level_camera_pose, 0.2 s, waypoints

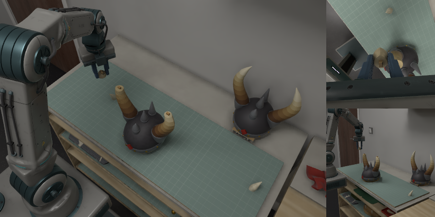R -210 742 715, -1 100 0, 89 0 45, 28. Base. Camera 1042, 1 80 60, 100 -2 0
R447686429499600500589500545028 B500500500

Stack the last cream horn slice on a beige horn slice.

R455686426500600500580500560019
